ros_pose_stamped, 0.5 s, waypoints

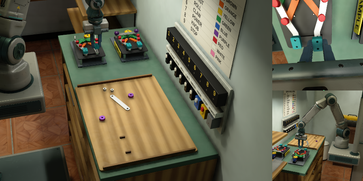R 450 192 99, 0 0 -100, 100 0 0, 21. Base. Camera 127 -1375 1038, 26 76 -60, 95 -30 3
pose: {position: {x: 0.4500, y: 0.1919, z: 0.0989}, orientation: {x: -0.708, y: -0.706, z: -0.001, w: 0.000}}
gripper: {position: 0.0213}
base: {forward: 0.0000, left: 0.0000, turn_left: 0.000}

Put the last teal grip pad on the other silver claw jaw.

pose: {position: {x: 0.4498, y: 0.1919, z: 0.0885}, orientation: {x: -0.708, y: -0.706, z: 0.003, w: -0.001}}
gripper: {position: 0.0103}
base: {forward: 0.0000, left: 0.0001, turn_left: 0.000}
